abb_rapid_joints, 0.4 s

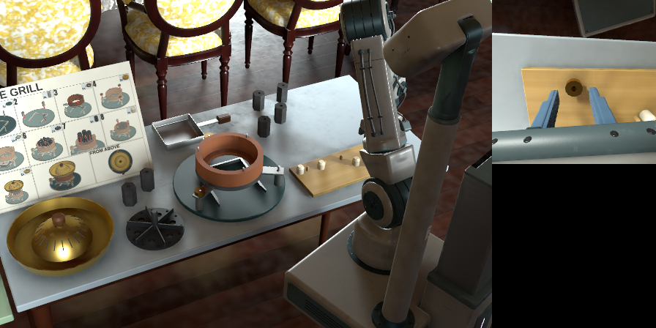R joints 14 28 -43 130 35 34 -72, 297 -290 57, 0 0 -100, 19 98 0, 42. Torso joints 481. Base. Camera -508 1067 1259, 53 -56 -63, -71 -71 3
MoveAbsJ [13.9,28.0,-42.9,129.8,34.5,34.2,-72.2], vmax, fine, tool0;
g_MoveTo 41.7;
Set_torso [481.0];
Set_base [0.0,0.0,0.0];

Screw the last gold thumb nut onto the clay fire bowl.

MoveAbsJ [16.8,30.2,-39.2,130.6,38.0,30.6,-75.1], vmax, fine, tool0;
g_MoveTo 42.3;
